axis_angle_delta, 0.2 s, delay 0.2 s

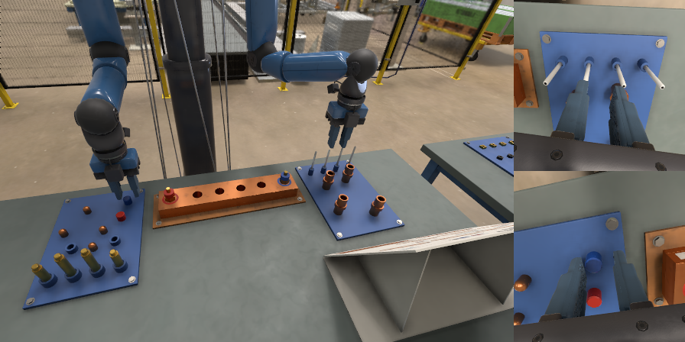R 370 -201 37, 0 0 -100, -1 100 0, 32. L 365 398 119, 0 0 -100, 14 99 0, 26. Base. Camera 912 -15 539, -72 22 -65, 25 97 5

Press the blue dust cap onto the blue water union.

right position: 0.0 -0.1 0.0; rotation: -0.86 -0.27 0.43 0.3
left position: -0.4 2.7 -0.7; rotation: 0.01 0.02 1.00 8.5
base: 0.0 0.0 0.0
